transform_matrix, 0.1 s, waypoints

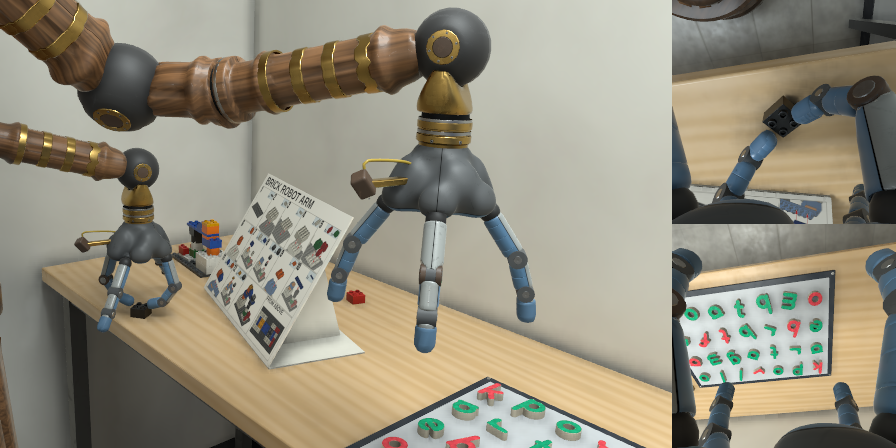R 630 26 269, 0 0 -100, 0 100 0, 195, tips 0 -110 179, 109 0 179, 0 109 179, -109 0 179. L 49 473 20, 0 0 -100, -100 1 0, 29, tips 0 24 163, 144 0 159, 0 -25 163, -146 0 157. Base. Camera 635 -711 540, -16 96 -25, 98 17 5
right matrix: -1.000 -0.001 0.004 0.630 -0.001 1.000 0.001 0.026 -0.004 0.001 -1.000 0.269; gripper: 0.195; thumb: 0.000 -0.110 0.179; index: 0.109 0.000 0.179; middle: 0.000 0.109 0.179; ring: -0.109 0.000 0.179
left matrix: -0.013 -1.000 0.000 0.049 -1.000 0.013 -0.001 0.473 0.001 0.000 -1.000 0.020; gripper: 0.029; thumb: 0.000 0.024 0.163; index: 0.144 0.000 0.159; middle: 0.000 -0.025 0.163; ring: -0.146 0.000 0.157
base: 0.000 0.000 0.000

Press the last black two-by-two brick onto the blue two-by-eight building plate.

right matrix: -1.000 0.000 -0.003 0.630 0.000 1.000 -0.002 0.026 0.003 -0.002 -1.000 0.269
left matrix: -0.027 -1.000 -0.002 0.050 -1.000 0.027 -0.003 0.473 0.003 0.002 -1.000 0.021; gripper: 0.017; thumb: 0.000 0.019 0.163; index: 0.146 0.000 0.158; middle: 0.000 -0.019 0.163
